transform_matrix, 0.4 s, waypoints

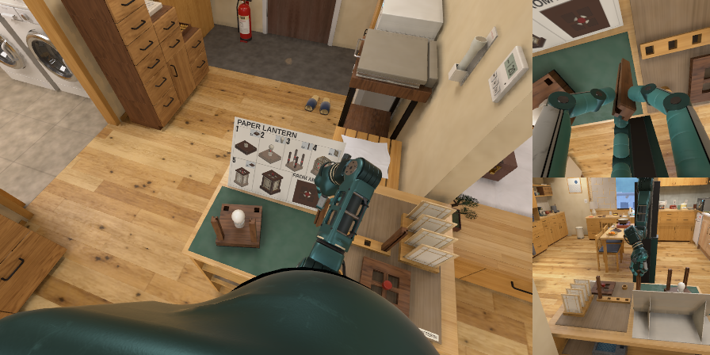R 535 13 227, -1 1 -100, -65 -76 0, 20, tips 0 -17 150, 16 9 152, -17 10 152. Base. Camera 96 27 946, 52 22 -83, 39 -92 0
matrix: 0.762 -0.648 -0.009 0.535 -0.648 -0.762 0.011 0.013 -0.014 -0.002 -1.000 0.227; gripper: 0.020; thumb: 0.000 -0.017 0.150; index: 0.016 0.009 0.152; middle: -0.017 0.010 0.152
base: 0.000 0.000 0.000

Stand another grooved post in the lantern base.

matrix: 0.979 -0.203 -0.020 0.519 -0.203 -0.979 0.012 0.133 -0.022 -0.008 -1.000 0.232; gripper: 0.004; thumb: 0.000 -0.018 0.151; index: 0.012 0.007 0.150; middle: -0.011 0.006 0.149
